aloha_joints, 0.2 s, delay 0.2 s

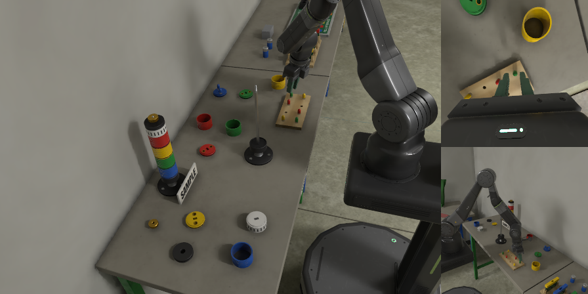R joints 37 46 95 5 29 -20, 422 -345 62, 17 -7 -98, -38 -93 0, 23. Torso joints 520. Base. Camera 200 856 911, 31 -66 -69, -94 -34 -10
[0.653, 0.797, 1.660, 0.095, 0.511, -0.342, 0.21, 0.520, 0.000, 0.000, 0.000]

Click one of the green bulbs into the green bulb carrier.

[0.656, 0.835, 1.655, 0.104, 0.488, -0.354, 0.23, 0.520, 0.000, 0.000, 0.000]
